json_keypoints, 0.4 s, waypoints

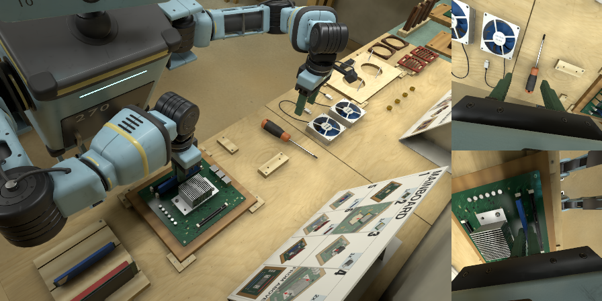R 368 34 59, 0 0 -100, -100 -2 0, 6. L 435 428 132, 0 0 -100, 14 -99 0, 59. Base. Camera 779 -249 721, -45 49 -75, 66 74 8
{"right": {"points": [368.3, 33.9, 179.2, 381.0, 33.9, 59.1, 355.1, 33.5, 59.2]}, "left": {"points": [434.8, 428.0, 252.3, 440.3, 388.6, 132.3, 429.3, 467.2, 132.2]}, "base": [0.0, 0.0, 0.000]}

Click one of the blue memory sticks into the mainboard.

{"right": {"points": [368.3, 34.1, 178.0, 388.5, 34.1, 58.0, 347.6, 33.4, 58.0]}, "left": {"points": [434.4, 427.9, 252.2, 439.9, 388.5, 132.2, 428.9, 467.2, 132.2]}, "base": [0.1, 0.0, 0.000]}
